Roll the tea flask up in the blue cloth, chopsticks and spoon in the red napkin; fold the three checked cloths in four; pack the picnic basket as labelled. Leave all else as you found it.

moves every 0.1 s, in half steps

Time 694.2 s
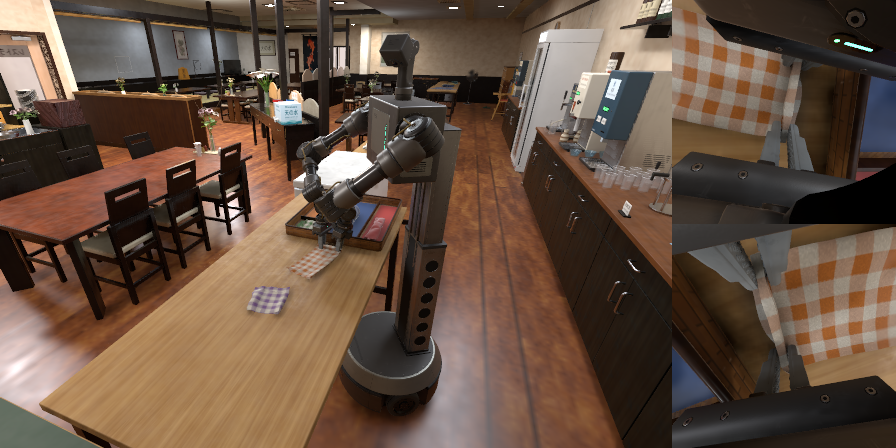C527 R484710602496600494451493413012e468611659 L505706591484598510552500585011e498620527

R494508492
R496508493496500501494
R494508492494500502494
R493508490e501500502
R492508488
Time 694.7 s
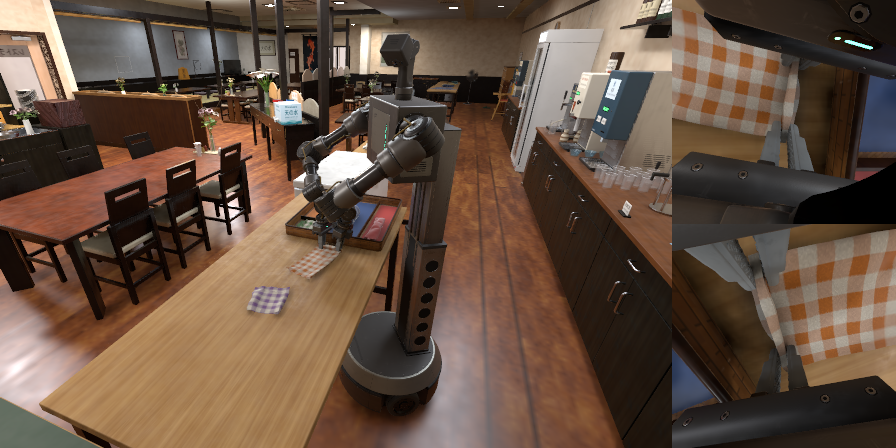C527 R484710602496600492452491413010e468610660 L505706592483598510552501585011e498620527

R492508488497502502495 L498500497
hold
hold
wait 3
R493506490498500501500
R494506492502500499500
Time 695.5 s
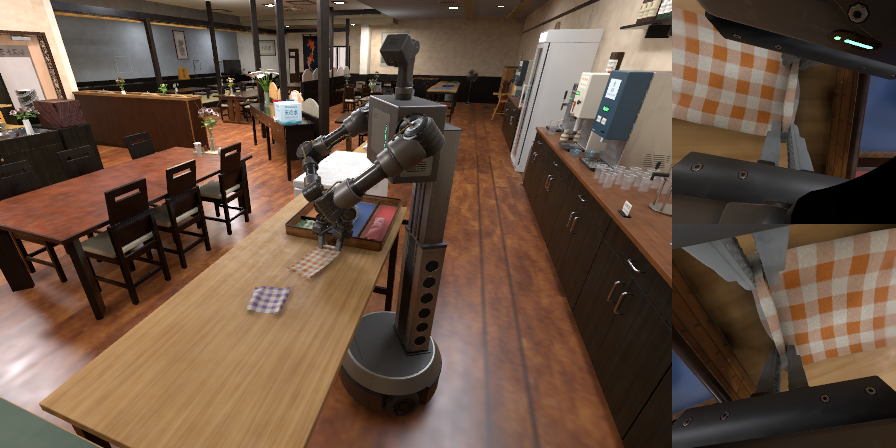C527 R484710602496600492451491413010e468610659 L505706591484598510552500585011e498620527

R497504495507500496500
R500502500511500495500
R502498503511500495500
R501496504508500497500
R500492500503500498500
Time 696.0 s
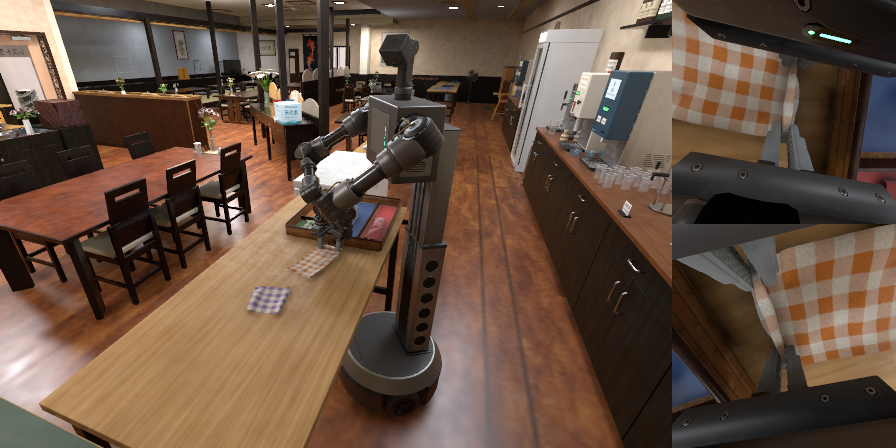C527 R484709602499600499451499413009e467609653 L504706591484598510552500585011e498620527

R499490498
R499488498 L500496500
R498486497 L499492498
R498482494 L498488497
R497480492 L497486495
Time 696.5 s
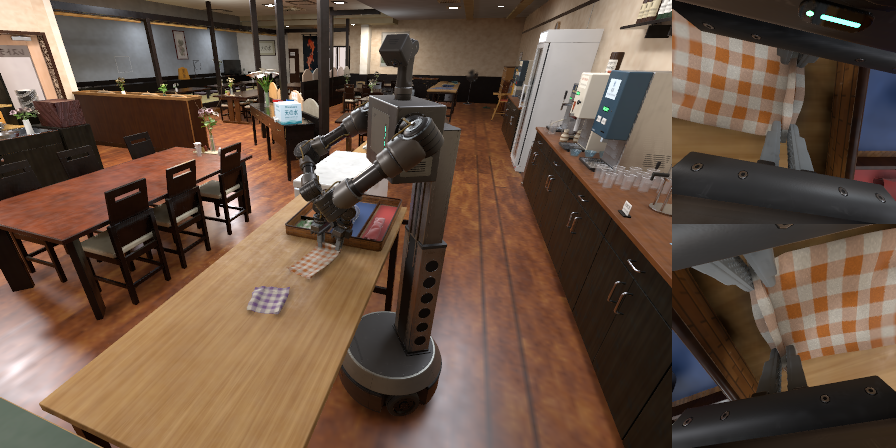C527 R484706601499600500451499413009e466608653 L504705591484598510552500585011e498620526

R498482494 L496488493
R499486498 L497492495
L501496497
R500498500
hold
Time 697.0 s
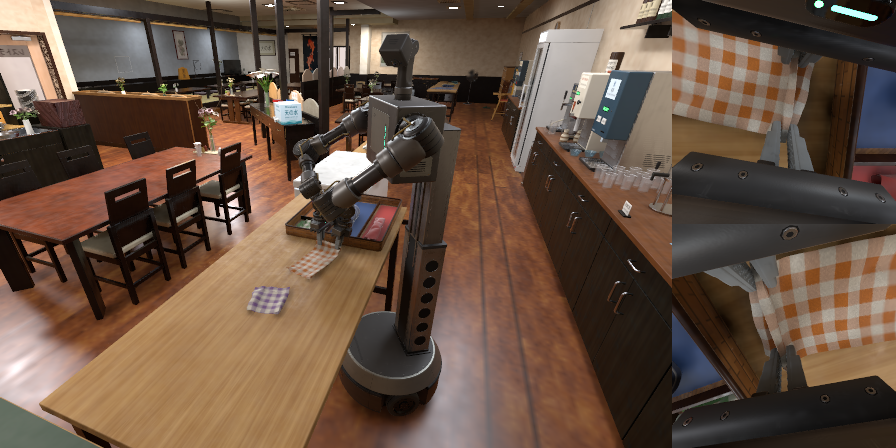C527 R483703600499600500451499413009e465606652 L504703590484598510552500585011e497619526

L500500500
hold
R500502500 L500502500
R500506500 L500504500
R499510498 L501506502
R499512498 L502510503
R501514497 L502512503
